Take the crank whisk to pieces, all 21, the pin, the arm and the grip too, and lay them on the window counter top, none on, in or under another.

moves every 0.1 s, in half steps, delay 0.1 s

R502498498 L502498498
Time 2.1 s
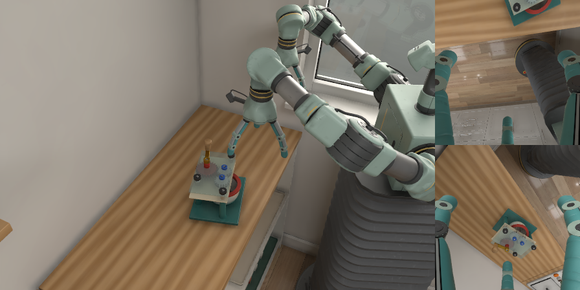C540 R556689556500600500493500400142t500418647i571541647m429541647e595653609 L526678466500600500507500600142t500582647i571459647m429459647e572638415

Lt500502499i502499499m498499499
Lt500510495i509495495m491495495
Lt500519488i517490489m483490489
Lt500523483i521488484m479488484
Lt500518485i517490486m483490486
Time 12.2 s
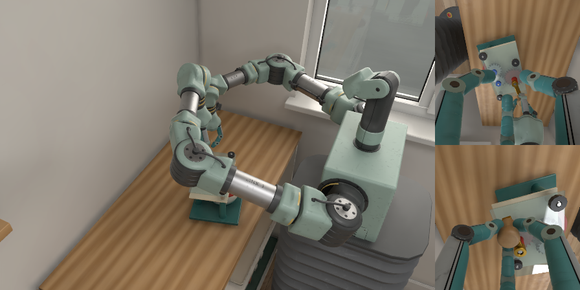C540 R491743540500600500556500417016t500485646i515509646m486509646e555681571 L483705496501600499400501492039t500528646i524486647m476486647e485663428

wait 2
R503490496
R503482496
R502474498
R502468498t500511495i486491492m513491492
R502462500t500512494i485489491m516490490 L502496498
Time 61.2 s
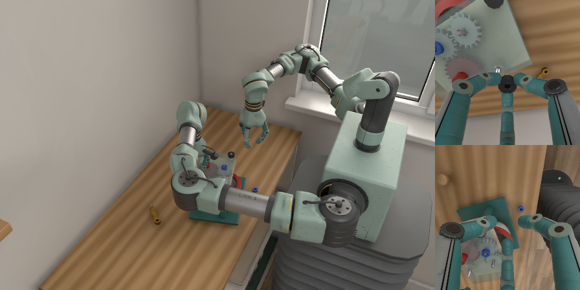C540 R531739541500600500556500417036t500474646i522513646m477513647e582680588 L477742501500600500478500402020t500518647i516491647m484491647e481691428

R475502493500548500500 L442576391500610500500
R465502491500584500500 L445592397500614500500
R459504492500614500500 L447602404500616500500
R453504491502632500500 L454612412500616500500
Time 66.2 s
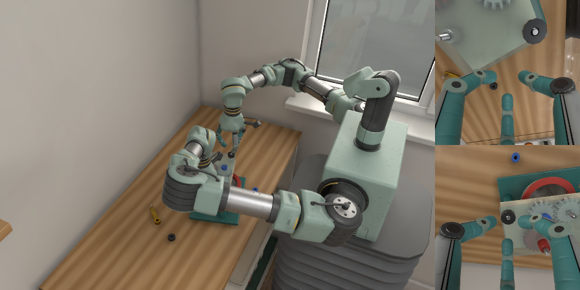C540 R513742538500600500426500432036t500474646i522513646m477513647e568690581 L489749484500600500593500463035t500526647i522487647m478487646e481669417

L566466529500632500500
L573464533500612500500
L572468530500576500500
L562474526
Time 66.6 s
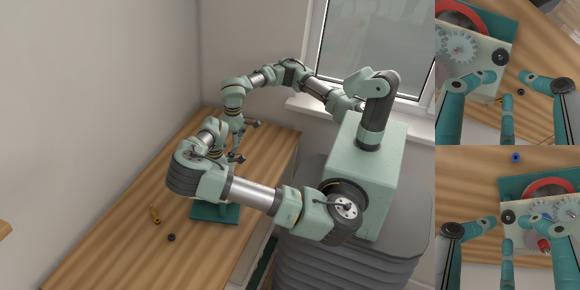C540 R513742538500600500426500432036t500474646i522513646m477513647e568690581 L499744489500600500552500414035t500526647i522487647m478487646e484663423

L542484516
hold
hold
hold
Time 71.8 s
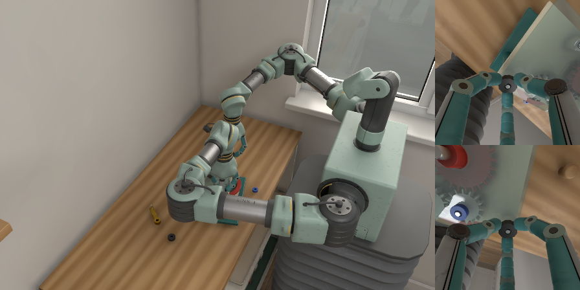C540 R513751538501600500532500595021t500482646i517509646m484509646e567675579 L504751491500600500408500539021t500519647i516492646m484491646e480693425

R500496498500334502500 L501498496500334500500
R500496498500334502500 L500498498500334500500
R500496498500334500500 L500498498500334500500
R500496498500334500500 L500498498500334500500
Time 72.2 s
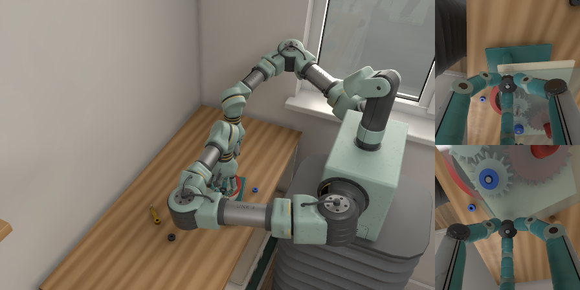C540 R513751538500600500446500584021t500482646i517509646m484509646e566671578 L504751491500600500412500453021t500518646i516491646m483490646e481701425

R500496498500364500500t500505498i494496497m507497497 L501498496500364500500t500494498i493504497m506505497
Rt500499500i499500500m501500500 Lt500501500i499500500m500501500
R501496496500490500500t500499500i501501500m499501500 L501498496500490500500t500502500i501499500m498500500e498494500
R501496496500564500500t500498500i502501500m498502500 L501498496500564500500t500503500i502499500m497499500e493470495
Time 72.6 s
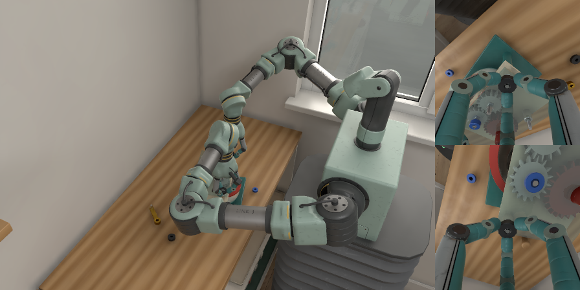C540 R513751538500600500410500543024t500480646i517510646m483509647e566669577 L504751491500600500450500413024t500520647i517490647m482489647e482706426

R501496496500618500500t500498500i503501500m498502500 L501498496500618500500t500504500i503498500m497499500
R502496498500648500500 L502496498500648500500m497498500
R502498498500660500500t500499500i501500500m498500500 L502496498500660500500
R503498496500662500500t500499500i500501500m498501500 L502496498500662500500t500501500i502499500m499500500
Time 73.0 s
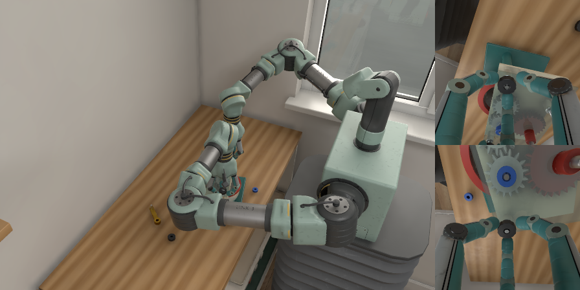C540 R512751538500600500458501591029t500478646i520511646m481511647e567672578 L504751491500600500406499465031t500523647i520488647m479488647e480698425

R503498496500664498500t500498500i501501500 L502498498500664500500
R503498496500664498500 L502498498500664498500
R502498498500664500500 L502498498500664498500
R502498498502664500500 L500496498500664498500
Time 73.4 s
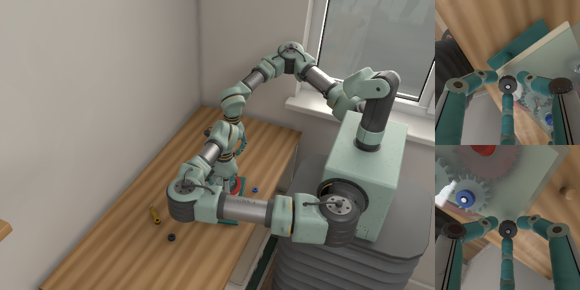C540 R512751537501600499543500590032t500476646i521512646m479512647e567676579 L504751491500600500414500551032t500524647i521488647m479488647e480690425

R502498498502664500500 L500496498502664500500
R502498498500664500500 L502496498502664500500m500499500
R502498498500664500500 L503498496502664500500
R503498496500664500500 L503498496500664500500
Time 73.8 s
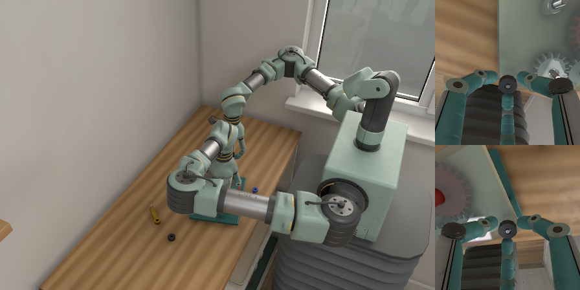C540 R512751538500600499597500523032t500476646i521512646m479512647e568680581 L504751491500600500485500599032t500524647i521488647m479488647e480682425

R503496496500664500500e500524502 L501498496500664500500
R503498496500664500500 L501498496500664500500
R500498498500664500500 L500496498500664500500
R500498498500666498500 L502496498500664500500
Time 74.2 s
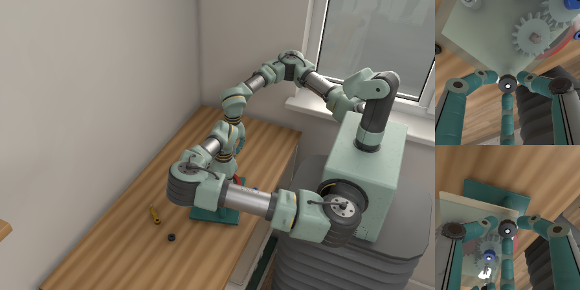C540 R513751538499600500580500439032t500476646i521512646m479512647e568684581 L504751491500600500567500574032t500524647i521488647m479487647e481676426

R500496498500666498500 L502496498500664500500
R502496498500664500500 L503498496500664500500
R503498496500664500500 L500498498500664500500
R503498496500664500500 L500498498500664498500
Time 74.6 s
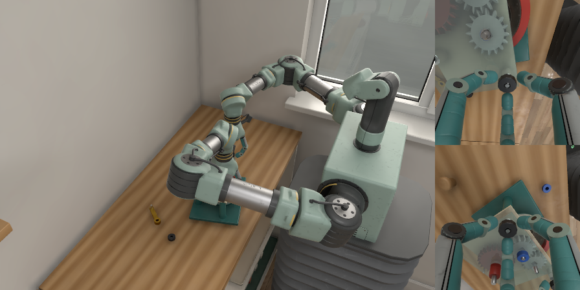C540 R513751538500600500503500400032t500476646i521512646m479512647e568690581 L504751491500600500600500495032t500524647i521488647m479487647e483671427

R503498496500664500500t500504500i496498500m505498500 L500498498500664500500t500495500i495503499m504503500
R500498498500664500500 L502496498500664500500
R500498498500634500500t500504500m505497500 L503498496500634500500t500495500i495503500m504503500
Rt500504500i496498500m505497499 L503496496500582500500t500499500i500501500m504502500
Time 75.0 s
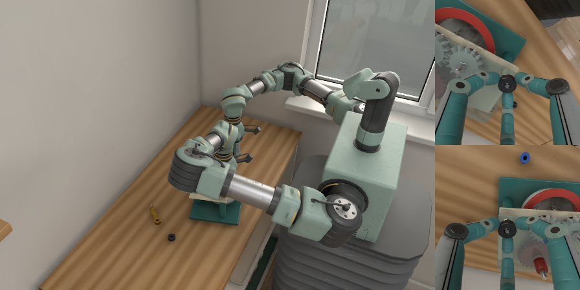C540 R512751538500600500426500433025t500479647i518510646m483511647e568696581 L504751491500600500561500421024t500520647i518490647m482490647e484667428

R502498498500510500500t500499500m500499499 L501498496500508500500i501500500m505502500
R503498496500436500500t500502499i496498499m504497498 L501498496500436500500t500496498i495503497m504502498e493520496
R503498496502382500500t500507497i492496496m509494495 L502498498500382500500t500492497i490506496m509504496
R502496498502352500500t500508497i491495495m511494495 L502498498500352500500t500491496i488506495m509506494
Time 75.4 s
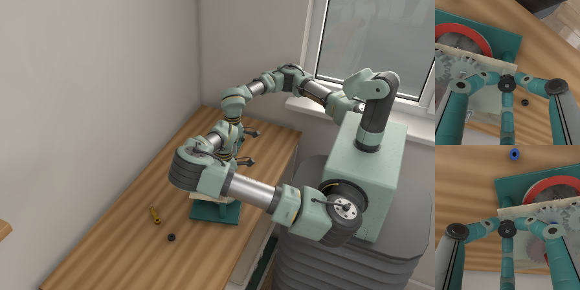C540 R512751538500600500436500423023t500480646i516510646m483509647e568695581 L504751491500600500571500430022t500519646i518490646m484490647e483669428

R502496498500340500500 L502496498500342500500
R502496498500338500500t500508496i491494495m512494494 L501496496500338500500t500491496i488505494m510507494
R502496498500336500500t500509496i490493495m513494494 L500496498500336500500i487506494m511508494
R500496498500336500500t500510496i489492494m515493493 L501496496500336500500t500489495i486507493m512508493
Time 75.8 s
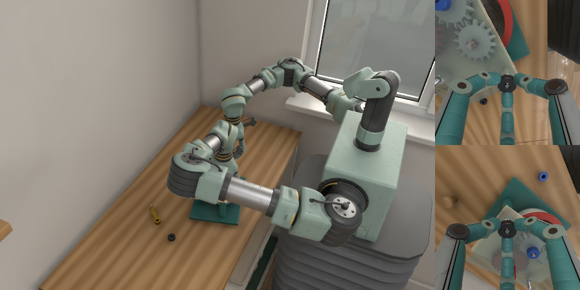C540 R513751538500600500517500401021t500481646i516510646m484509646e568689581 L504751491501600500600499509021t500518646i517491646m484491646e482673427

R500496498500336500500 L501496496500336502500
R500496498500336500500 L501496496500336502500
R502496498500336502500 L501496496500334502500
R502496498500336502500 L501496496500334500500
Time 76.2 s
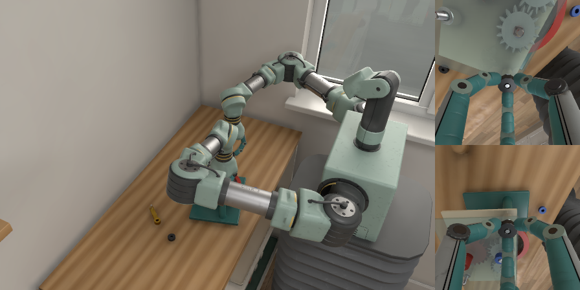C540 R513751538500600500587500451021t500481646i516510646m484510646e568683581 L504751491500600500556500583021t500518646i517491646m484491646e481677426

R500496498500336502500 L501496496500334500500
R500496498500336500500 L501496496500336500500
R500496498500336500500 L501496496500336500500e496544497
R501496496502336500500 L501496496500336500500
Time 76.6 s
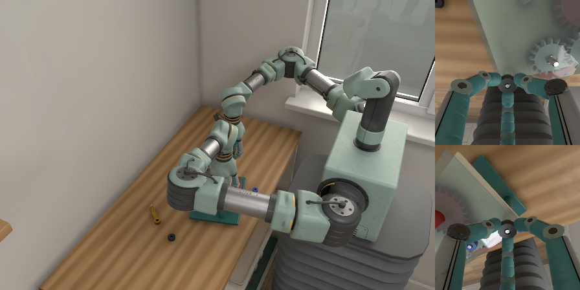C540 R513751538500600499593500536021t500481646i516510646m484509647e567679580 L504751491500600500471500596021t500518646i516491646m484491646e480683425

R501496496500336502500 L501496496500336500500
R501496496500334502500 L501496496500336500500
R500496498500334500500 L503496496500336500500
R501496496500334500500 L503496496500334500500e502552502
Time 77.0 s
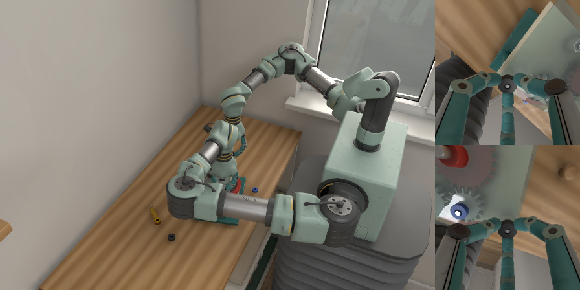C540 R513751538500600499530500595021t500481646i516509646m484509646e567674579 L504751491500600500408500538021t500518646i516491646m483491646e480690425

R501496496500336500500 L503496496500334500500
R501496496500336500500 L503496496498336500500
R501496496500336502500 L503496496498336500500
R501496496500336502500 L501496496500336500500
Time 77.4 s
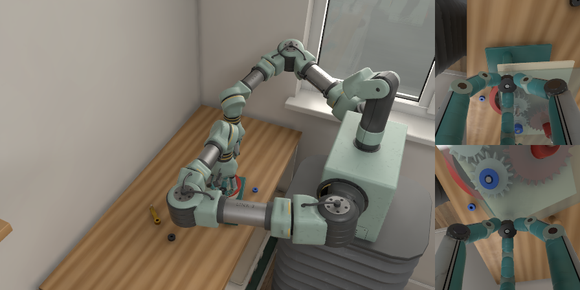C540 R513751538500600500436500577021t500481646i516509646m484509646e566671578 L504751491500600500418500443021t500518646i516490646m483491646e480698425

R501496496500362500500 L501496496500362500500
R501496496500408500500i489491493m514493493 L501496496500410500500
L501496496500454500500
Lt500491496i488505494m510507495
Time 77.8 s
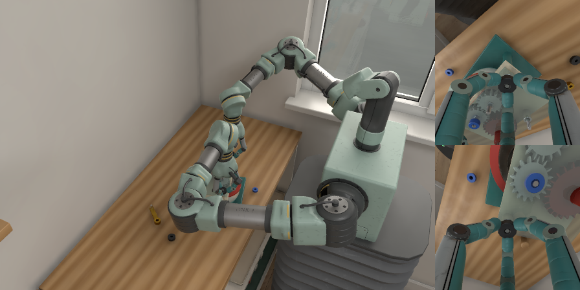C540 R512751538500600500408500538021t500481646i516509646m484509646e566669577 L504751491500600500455500411021t500518646i516490646m484491646e481703426

Lt500493497i490504495m508506496
hold
Rt500509496i490493495m512494494
R503496496500504500500t500505498i495497497m506497497 L503496496500504500500t500496499i495503498m504503498
R503496496500508500500t500501500i499500500m501500500 L503496496500508500500t500501500i500501500m501500500
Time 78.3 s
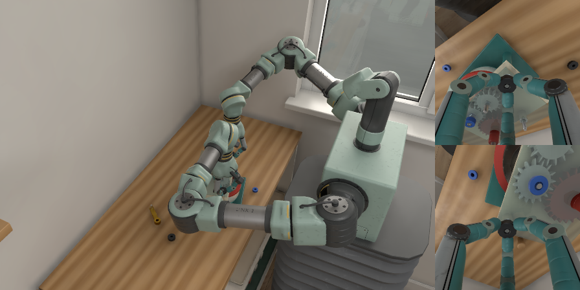C540 R512751538500600500407500536021t500481646i516509646m484509646e566669577 L504751491500600500457500410021t500518646i516489646m483491646e481703426

R503496496500538500500t500498500i501501500m499501500 L503498496500538500500t500502500i501499500m499499500
R501496496500582500500t500497500i502501500m498501500 L500498498500582500500t500503500i502499500m498499500
R501496496500624500500t500496500i503501500m497501500 L500498498500624500500t500503500i503498500m497498500
R502498498500648500500t500497500 L502498498500648500500
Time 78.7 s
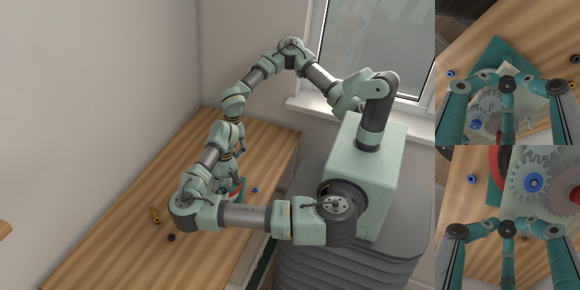C540 R512751537500600500419501558026t500478647i518510646m482512647e566670578 L504751491500600499436500423026t500521647i518488647m481490647e481700426

R502498498502658500500t500499500 L502496498502658500500e496460497
R502498498500662500500m498501500 L503496496502662500500t500502500i502500500
R502498498500664500500i501501500 L503498496500664500500
R502498498500664500500t500499500 L501498496500664500500m500499500
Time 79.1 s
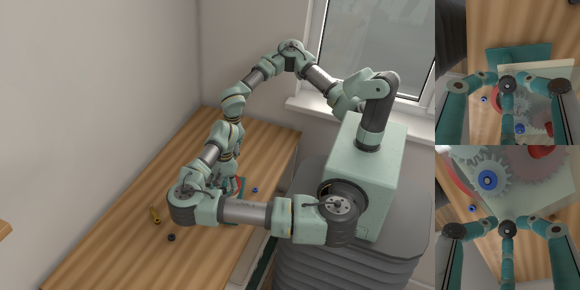C540 R512751538500600500489500599031t500476647i520511646m480512647e567673579 L504751491500600500400500497031t500523647i520487647m479489647e480693425

R502498498500664498500i501501500 L500498498500664500500
R502496498500664500500 L500496498500664500500
R502498498500664500500i500501500 L502496498500664500500
R503498496500664500500 L502496498500664500500
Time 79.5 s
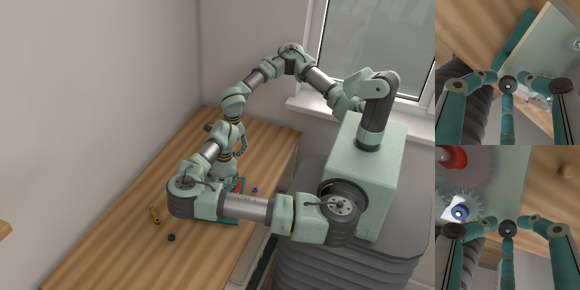C540 R512751538500600499570500571033t500475647i521512646m479513647e567677580 L504751491499600500435500576032t500524647i521487647m479488647e480685425

R503498496500664500500 L502498498500664500500
R503496496500664498500 L502498498500664500500
R502498498500664498500e498526502 L501498496500664498500
R500498498500666500500 L501496496500664498500
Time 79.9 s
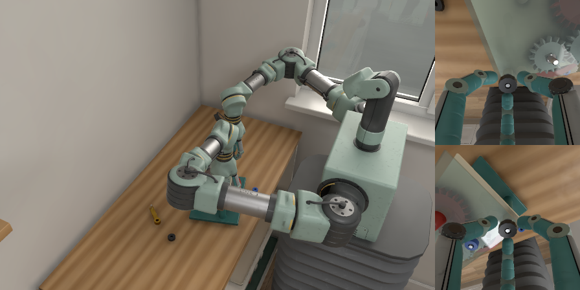C540 R513751538500600499600500490033t500475647i521512646m479513647e568682581 L504751491499600500518500598032t500524647i521487647m479488647e481679426

R500498498502666500500 L501498496500664498500
R501496496502664500500 L500498498502664500500
R503498496500664500500 L502498498502664500500
R503498496500664500500 L502496498500664500500e505480505
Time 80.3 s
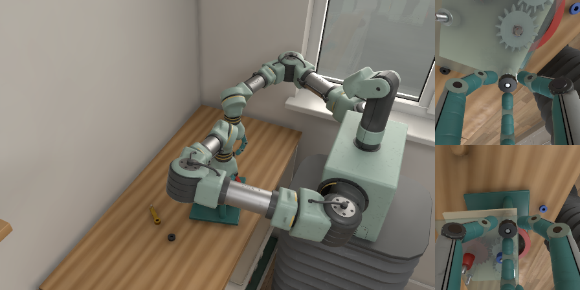C540 R512751538499600500555500417033t500475647i521512646m479513647e568686581 L504751491500600500588500548032t500524647i521487647m479488647e482673427

R502498498500664500500 L503496496500664500500
R502498498500664500500 L500498498500664500500
R500496498500664500500t500505500i496498500m505496499 L501498496500664500500t500495500i496503500m505503500
R500498498500664500500 L500498498500664500500
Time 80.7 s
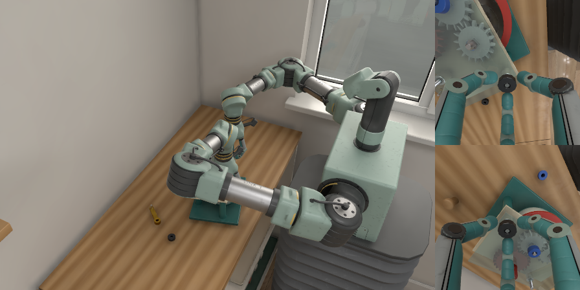C540 R513751538499600500470500405033t500476647i521512646m479513647e568693581 L504751491500600500593500462032t500524647i521487647m479488647e483670427

R501498496500634500500t500505500i496498500m505497500 L502496498500634500500t500495500i496503500m505503500
R503498496t500505500i496497500m504498500 L502498498500582500500t500495500i499501500m505503500
R503498496500510500500t500500499i498499500m499500500 L502498498500508500500t500499499i498501499m502501499
R503498496500436500500t500504498i495497498m505496497 L501498496500436500500t500495498i493504497m508503496
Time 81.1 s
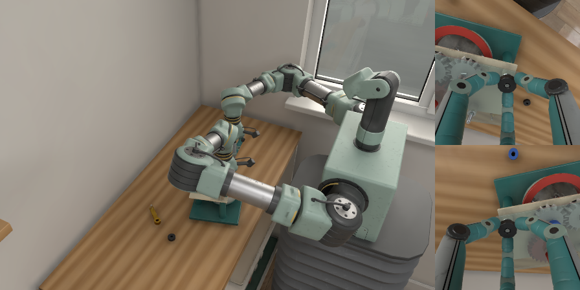C540 R512751538500600500418500443024t500480647i517510647m484510647e568697581 L504751491500600500550500414023t500519647i518489647m483491648e484667428

R502498498500382500500t500508496i490495495m510493494 L501498496500382500500t500492496i489507495m512505494
R502496498500352500500t500512495i487492493m515491492 L501496496500354500500i490506495m511506494
R502496498500342500500 L502496498500342500500m509506495
R500496498500338500500m514493493 L502496498500338500500t500492496i488505494m510507494
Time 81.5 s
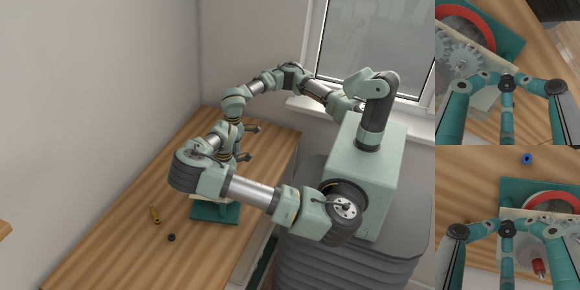C540 R513751538500600500463500407021t500481646i516510646m484509646e568692581 L504751491500600500590499455021t500518646i518491647m485490646e483670427

R500496498500336500500 L502496498500336500500t500491496i486505494m511508494
R500496498500336500500 L500496498500336502500t500490495i485506493m512509493
R500496498500336502500 L500496498500334502500
R503496496500336502500 L501496496500334502500m513508493
